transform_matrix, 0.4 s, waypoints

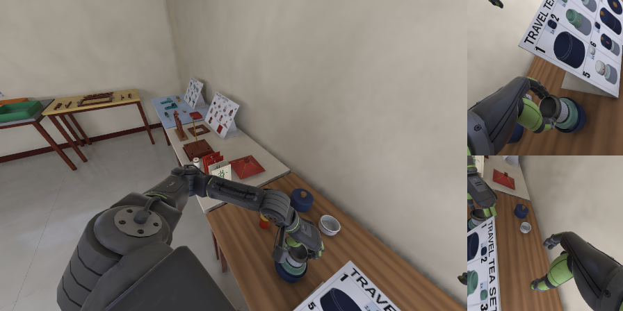R 413 -227 333, 3 1 -100, 84 55 3, 83, tips 15 -2 125, 24 95 126, 7 96 126, -10 40 66, -22 39 59. L 374 51 157, 5 1 -100, -50 87 -2, 50, tips 15 -12 124, 24 -76 125, 6 -78 126, -10 -43 56, -22 -41 51. Base. Camera 84 59 694, 57 55 -61, 70 -72 0
right matrix: -0.549 0.835 0.027 0.413 0.836 0.549 0.006 -0.227 -0.010 0.025 -1.000 0.333; gripper: 0.083; thumb: 0.015 -0.002 0.125; index: 0.024 0.095 0.126; middle: 0.007 0.096 0.126; ring: -0.010 0.040 0.066; little: -0.022 0.039 0.059
left matrix: -0.865 -0.499 0.054 0.374 -0.499 0.866 0.007 0.051 -0.050 -0.021 -0.999 0.157; gripper: 0.050; thumb: 0.015 -0.012 0.124; index: 0.024 -0.076 0.125; middle: 0.006 -0.078 0.126; ring: -0.010 -0.043 0.056; little: -0.022 -0.041 0.051
base: 0.000 0.000 0.000

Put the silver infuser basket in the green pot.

right matrix: -0.556 0.831 0.027 0.414 0.831 0.556 0.005 -0.226 -0.011 0.026 -1.000 0.333; thumb: 0.015 -0.003 0.125; index: 0.024 0.096 0.126; little: -0.021 0.039 0.059
left matrix: -0.865 -0.499 0.054 0.375 -0.499 0.866 0.007 0.052 -0.050 -0.021 -0.999 0.130; gripper: 0.035; thumb: 0.016 -0.030 0.122; index: 0.023 -0.069 0.124; middle: 0.006 -0.069 0.123; little: -0.021 -0.041 0.051
